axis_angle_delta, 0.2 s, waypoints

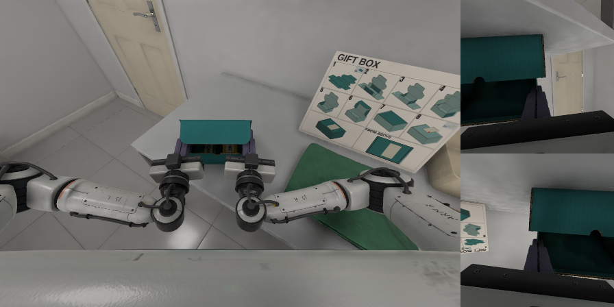R 487 -59 120, 99 -6 -10, 7 99 8, 2. L 487 147 120, 99 6 -9, -6 100 -7, 2. Base. Head 0 54. Camera 142 0 490, 58 0 -81, 0 -100 0

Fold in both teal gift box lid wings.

right position: 0.0 0.0 -0.2; rotation: 0.33 0.87 0.37 0.8; gripper: 2.0
left position: 0.1 0.0 -0.1; rotation: -0.01 1.00 0.04 1.4; gripper: 0.0
base: 0.0 0.0 0.1
head: -0.1 0.0
